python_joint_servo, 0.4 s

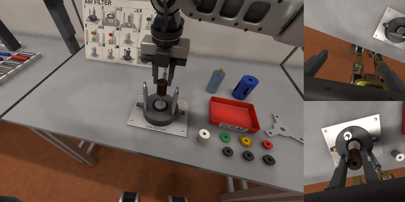R joints 96 14 -85 92 -84 96 -93, 417 0 170, 0 0 -100, -14 -99 0, 31. L joints -16 134 43 114 -44 88 -134, 331 229 314, 0 0 -100, 0 -100 0, 110. Torso joints 410. Base. Head 5 50. Camera 117 7 428, 64 6 -77, 9 -100 0
right.servo_j([1.680, 0.250, -1.491, 1.614, -1.463, 1.675, -1.624])
right.gripper.move(0.031)
left.servo_j([-0.275, 2.330, 0.742, 1.997, -0.772, 1.543, -2.332])
left.gripper.move(0.110)
torso.move(0.410)
base.move(0.000, 0.000, 0.000)
head.move(0.086, 0.873)

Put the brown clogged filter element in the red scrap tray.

right.servo_j([1.715, 0.245, -1.496, 1.602, -1.431, 1.678, -1.628])
right.gripper.move(0.025)
left.servo_j([-0.274, 2.331, 0.744, 1.994, -0.770, 1.547, -2.333])
torso.move(0.408)
head.move(0.086, 0.871)
